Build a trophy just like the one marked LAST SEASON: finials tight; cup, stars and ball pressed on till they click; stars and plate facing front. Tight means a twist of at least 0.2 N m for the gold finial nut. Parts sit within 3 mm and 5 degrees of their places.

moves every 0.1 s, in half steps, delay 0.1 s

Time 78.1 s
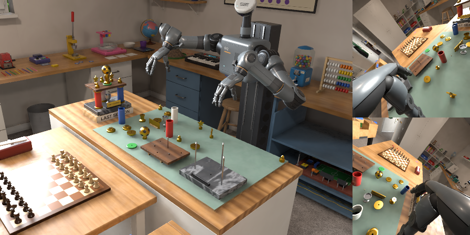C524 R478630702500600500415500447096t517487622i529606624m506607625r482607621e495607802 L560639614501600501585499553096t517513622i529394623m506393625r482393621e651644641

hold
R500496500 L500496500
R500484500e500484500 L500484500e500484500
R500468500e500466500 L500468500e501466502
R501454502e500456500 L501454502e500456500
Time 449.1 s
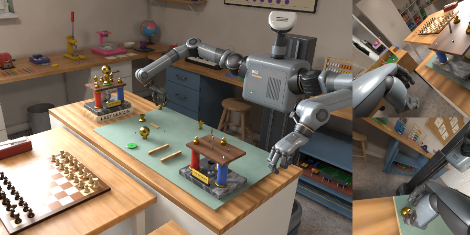C524 R477692725503600500600497497024t517528623i525569624m506569624r487540566e527602732 L594655495500600501588500547035t517479623i526428624m506428624r487460566e694593546

R500522500t500500501i500497501m500497501r500500501
R502510499t500497500i500496500m500496500
R500502500t500497501i500501500m500501500
Rt501508498i500497498m500497498r500500499
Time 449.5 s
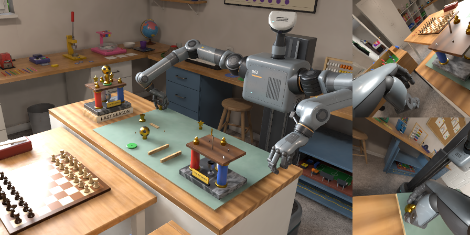C524 R478695725503600500600497498023t517527623i525566625m506566624r487540567e526603732 L594655495500600501588500547035t517479623i526428624m506428624r487460566e694593546

Rt502520494i499491497m500491496r500500497
Rt502525492i499488497m500488496
R500500500t502522492r500500497
Ri499489497m500489496r500500497
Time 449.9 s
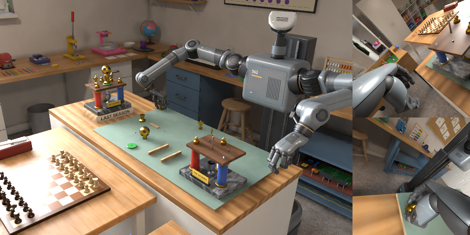C524 R477695725503600500600497498017t517531623i525565624m506565624r487540564e526603732 L594655495500600501588500547035t517479623i526428624m506428624r487460566e694593546

Rr500500497
R500496500r500500497
R501490497r500500497
R503480491500502500500
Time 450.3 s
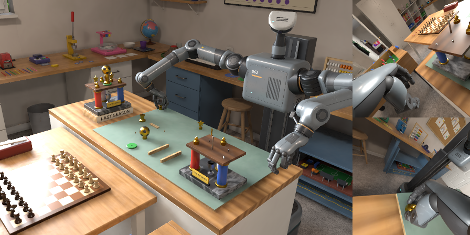C524 R477694725503600500600497498017t517532623i525565624m506565624r487540560e526603732 L594655495500600501588500547035t517479623i526428624m506428624r487460566e694593546

R507470481r500501498
R513466462500506500500
R521466441500510500500
R527468422500512500500r500501499
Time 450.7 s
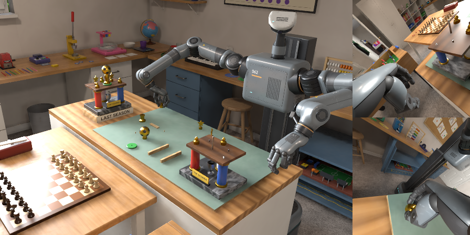C524 R480687716503600500600497493017t517532623i525565624m506565624r487541558e529598733 L594655495500600501588500547035t517479623i526428624m506428624r487460566e694593546

R533470409500512500500
R534472403500514500500
R533474401499514498500
R534474403499514498500
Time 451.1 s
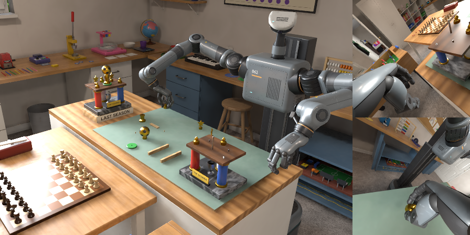C524 R486681698502600500599498484017t517532623i525565624m506565624r487542557e530595734 L594655495500600501588500547035t517479623i526428624m506428624r487460566e694593546

R534474403499514498500
R534474403500516500500
R533474401497516499500
R533472401497514499500
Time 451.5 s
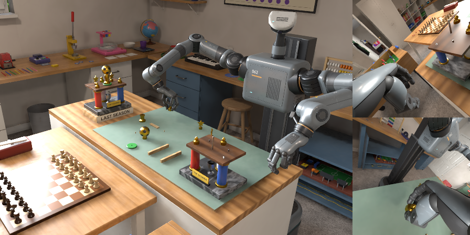C524 R495675673502600500596498472017t517532623i525565624m506565624r487542557e529595732 L594655495500600501588500547035t517479623i526428624m506428624r487460566e694593546

R534472403499514498500
R534474403500514500500
R534474403498514501500e479510476
R534474403497514499500e478506471
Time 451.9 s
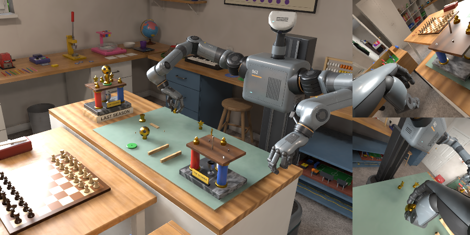C524 R502669652502600500592498462017t517532623i525565624m506565624r487542557e524597728 L594655495500600501588500547035t517479623i526428624m506428624r487460566e694593546

R534472403497514499500
R534472403500514500500
R533474401500514500500
R533474401498514501500
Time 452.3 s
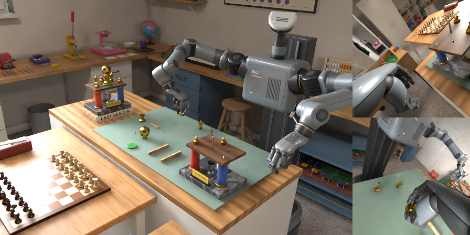C524 R509663633502600500588498453017t517532623i525565624m506565624r487542557e520599722 L594655495500600500588500547035t517479623i526428624m506428624r487460566e694593546

R534474403497514499500
R534472403497514499500
R531472402498516501500e478506438
R532474404498516501500e481502436
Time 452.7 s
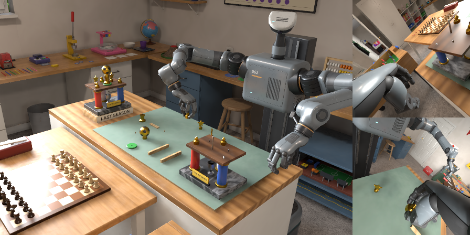C524 R517656608502600499582497443017t517532623i525565624m506565624r487542557e513604706 L594655495500600500588500547035t517479623i526428624m506428624r487460566e694593546

R534474403498514501500e484502429
R534474403498514501500
R533474401498514501500
R531474402498514501500
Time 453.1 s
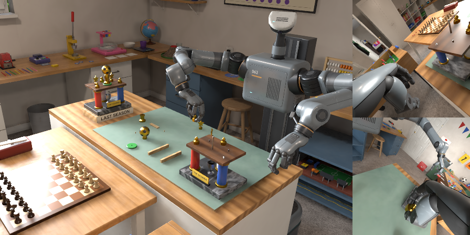C524 R524651589502600499576498435017t517532623i525565624m506565624r487542557e510604694 L594655495500600501588500547035t517479623i526428624m506428624r487460566e694593546

R531474402498514501500e503492421
R533474401498514501500e510484417
R533474401498516501500
R531474402498516501500
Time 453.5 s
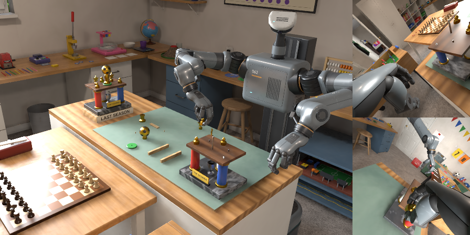C524 R533645564502600499568498426017t517532623i525565624m506565624r487542557e512602670 L594656495500600501588500547035t517479623i526428624m506428624r487460566e694594546

R531474402498514501500
R531476402498514501500
R531482402498514501500e543482416
R532496404498514501500
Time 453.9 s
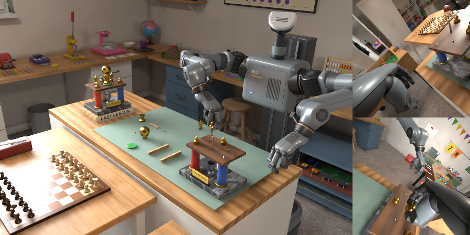C524 R541639543502600499560498420017t517532623i525565624m506565624r487542557e519599651 L594655495500600500588500547035t517479623i526428624m506428624r487460566e694593546

R530510408498514501500
R526532416498512501500
R521548426498512501500
R513550448497508502500
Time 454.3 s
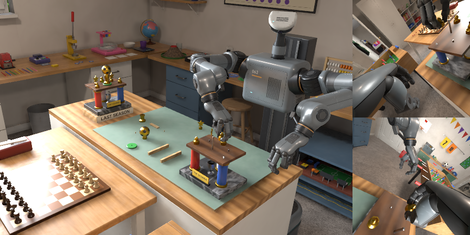C524 R547644526502600499553498415017t517532623i525565624m506565624r487542557e529601637 L594655495500600501588500547035t517479623i526428624m506428624r487460566e694593546

R508544466497506502500t502520493i499488496m500488495r500501499
R502528482
R498514494
hold
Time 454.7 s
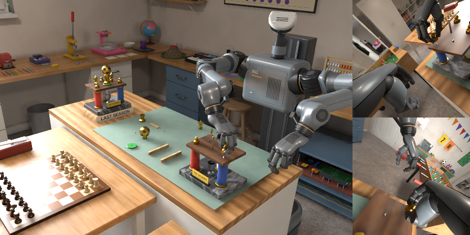C524 R549651519501600498550498413017t517531623i525564624m506565624r486543556e536605630 L594655495500600501588500547035t517479623i526428624m506428624r487460566e694593546

R498502501
R500500500
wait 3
R498504501
R498510501499500498500
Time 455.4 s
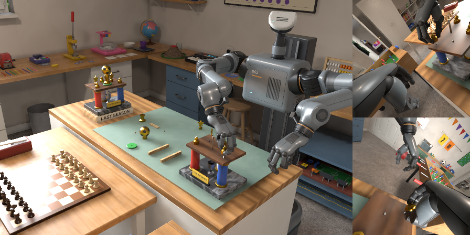C524 R549652519501600498550498413017t517531623i525564624m506565624r486543556e536606630 L594655495500600501588500547035t517479623i526428624m506428624r487460566e694593546

R499514503
R499514503
R500514500e500502500
R500512500
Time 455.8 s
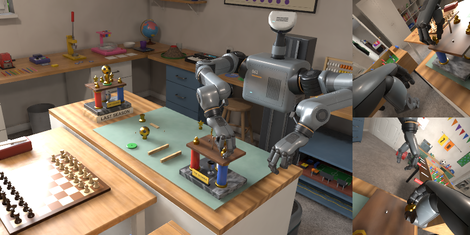C524 R548655520501600497550497413017t517531623i525564624m506565624r486543556e535607630 L594655495500600501588500547035t517479623i526428624m506428624r487460566e694593546

R500508500
hold
hold
R498500501500532500500
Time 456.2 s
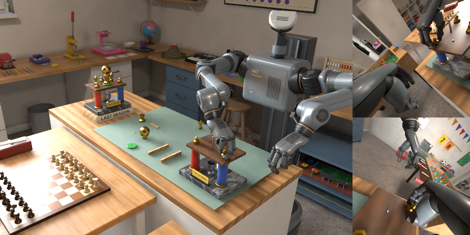C524 R549656519502600497550497413017t517531623i525564624m506565624r486543556e535607630 L594656495500600501588500547035t517479623i526428624m506428624r487460566e694593546

R500500500500564500500t502518494i499490497m500490496e472456530
R501500502497574499500t502517495m500491497
R500502500498574501500t502516495i499491497e498458508
R502502499500576500500t502515496e507488496
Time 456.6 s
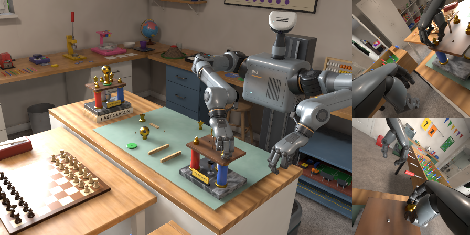C524 R549656519500600496507496400017t517531623i525564624m506565624r486543556e532598634 L594655495500600501588500547035t517479623i526428624m506428624r487460566e694593546

R502502499500582500500t502515496i499492498m500491497
R502502499500588500500t502514496
R502502499500590500500m500492497
R501502497500590500500
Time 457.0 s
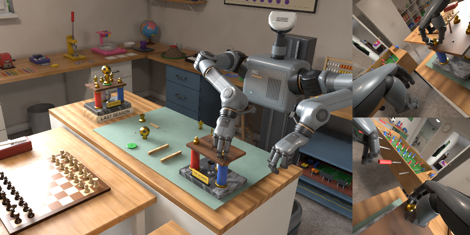C524 R549656519498600497454496411017t517531623i525564624m506565624r486543556e536597631 L594655495500600501588500547035t517479623i526428624m506428624r487460566e694593546

R501502497501590502500e584510446
R499502498501578502500t501509497i500495498m500495498
R500502500501544502500t500503500i500499500m500499500
Rt501500500i500501500m500501500
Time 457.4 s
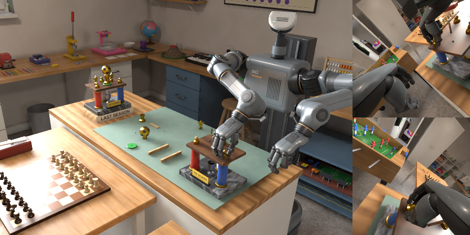C524 R549656518496600498410496457018t517530623i525564624m506565624r486543556e552600620 L594655495500600501588500547035t517479623i526428624m506428624r487460566e694593546

Rt500499500i500502500m500502500
Rt500499500i500502500m500502500
R500500500500500500500t500498500i500503500m500503500
Rt500497500i500503500m500502500
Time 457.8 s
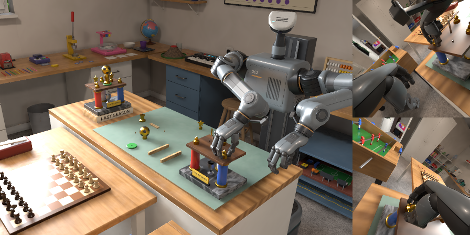C524 R549657518496600498408495462022t517528623i525566624m506567624r486543556e554601619 L594655495500600501588500547035t517479623i526428624m506428624r487460566e694593546

hold
Rt500497500r500499503
Rr500499505
Rm500501500r500499505
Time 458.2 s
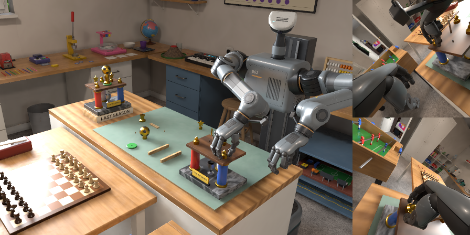C524 R549657518496600498407495462027t517525624i526569624m506569624r486543557e554601619 L594655495500600501588500547035t517479623i526428624m506428624r487460566e694593546

Rr500499505
Rr500499505
Rr500499504
Rr500499503
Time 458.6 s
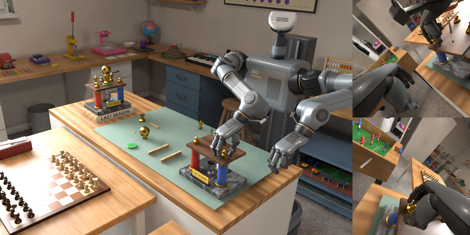C524 R549657518496600498408495462029t517524623i526569624m506570624r487541564e554600619 L594655495500600501588500547035t517479623i526428624m506428624r487460566e694593546

R500496500 L498498501t499503500i500497500m500497500
R498488501 L490496507500502500500
R496476505500498500500i500501500 L476492514498504501500
R489462512500496500500 L454486525498508501500
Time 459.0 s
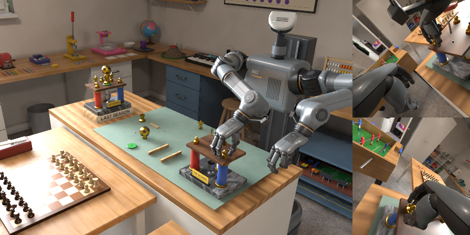C524 R549655518496600498408495462029t517524623i526569624m506570624r487540567e553599620 L592655496500600501589500546040t517481623i526425624m506425624r487460566e693594546

R478450522500492500500e463460524 L434478534498512501500
R462444537499488498500 L418474543500514500500
R449450550501482497500 L409472548498516501500
R439462560502478499500 L406472550499518503500
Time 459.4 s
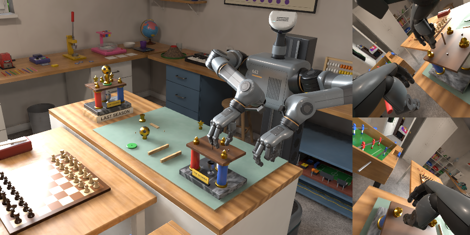C524 R543644524496600498411495455030t517524624i526570624m506570624r487540567e541590629 L577650504499600500593500538041t516482623i526425624m506425624r487460566e683596540

R432472567502478499500e422474581 L408472549499518503500e434506477
R431482570502476496500e428480586 L412476549499516503500
R431490570502474496500e434492589 L421482543498514501500
R429496571502474499500e443498591 L438492534498512501500
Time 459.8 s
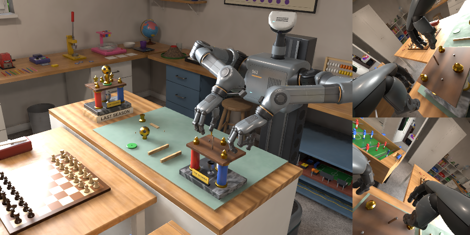C524 R530639537497600498419497442030t517524624i526570624m506570624r487540567e528587643 L559645513498600500596502527041t516482623i526425624m506425624r487460566e672597536

R429498571502476499500e452502590 L459498522499508503500
R429498571503476498500e460504589 L481502510
R431498570503476498500e469504588 L493502504
R433498569502476499500e476506583 L498500501500500500500
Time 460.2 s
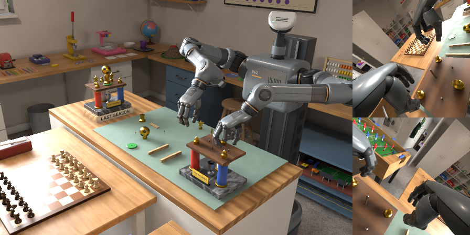C524 R514638553499600499432498427030t517524624i526570624m506570624r487540567e517587663 L549644519497600500598503521041t516482623i526425624m506425624r487460566e664599535

R437498564502478499500e484504573 L500500500
R449500550502482499500
R464500533502488499500
R481500518502494499500
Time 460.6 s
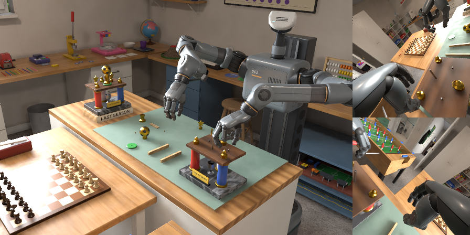C524 R501638566499600499445499417030t517524624i526570624m506570624r487540567e513588680 L549645519497600500598503521041t516482623i526425624m506425624r487460566e663599534

R493500507
hold
R498498501500500500500
hold
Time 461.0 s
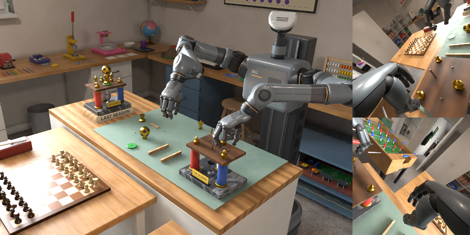C524 R498638569500600500447500415030t517524624i526570624m506570624r487540567e513588682 L549645519497600500598503521041t516482623i526425624m506425624r487460566e663599534

hold
hold
Le498478504
Le498460508
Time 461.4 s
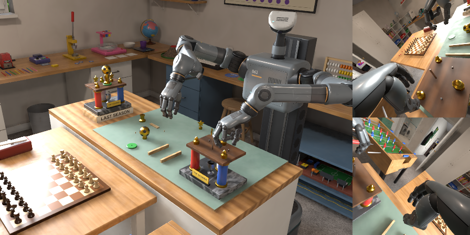C524 R498638569500600500447500415030t517524624i526570624m506570624r487540567e513588682 L549645519497600500598503521041t516482623i526425624m506425624r487460566e663597535

R501500502 Le497456509
Le495458511
Le492462510
Le493460512
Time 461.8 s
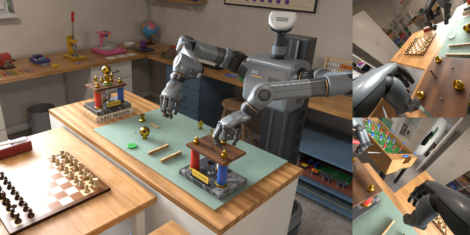C524 R498638569500600500447500415030t517524624i526570624m506570624r487540567e513588682 L549645519497600500598503521041t516482623i526425624m506425624r487460566e663588537

Le490458514
Le488460515
Le488462515
Le493472512
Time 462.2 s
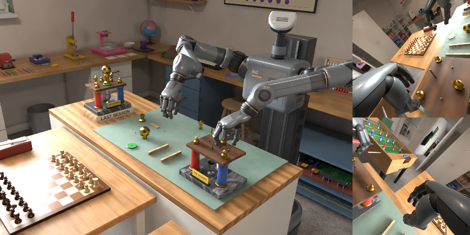C524 R498638569500600500447500415030t517524624i526570624m506570624r487540567e513588682 L549645519497600500598503521041t516482623i526425624m506425624r487460566e661581539

L502500499
hold
hold
hold
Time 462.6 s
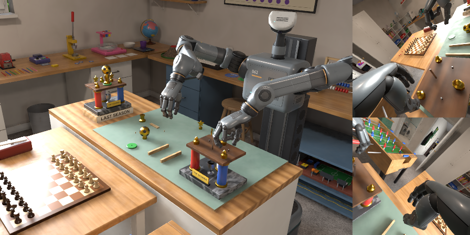C524 R498638569500600500447500415030t517524624i526570624m506570624r487540567e513588682 L549645519497600500598503521041t516482623i526425624m506425624r487460566e660577541

L498508501t500498500m500501500
L496518501t500495500i500504500m500505500
L493532500
L492540498i500504500
L494540499i500500501
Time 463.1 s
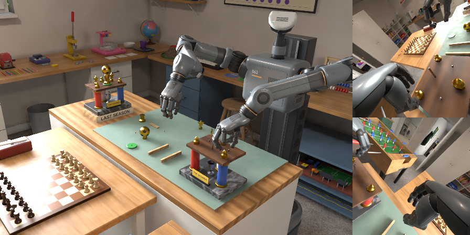C524 R498638569500600500447500415030t517524624i526570624m506570624r487540567e513588682 L548649519497600500598503521033t517478623i526428624m506429624r487460566e659579540

L497534499t501493499i500502500m500503499r500500498e487502499
L498522501t500501500i500500501m500501500r500500501e490500499
L500510500500496500500t501495499i500504499m500503499r500500499
L501506502500474500500t500502501i500501500m500499501r500500501e502504499
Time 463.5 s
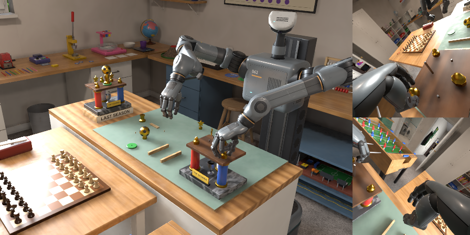C524 R498638569500600500447500415030t517524624i526570624m506570624r487540567e513588682 L547656518497600500598503521028t517475623i526429625m506431624r487460566e656580540

L499502503500450500500e506516494
L498500501500438500500i500499500e501524490
L499498498500424500500
L500500500500412500500
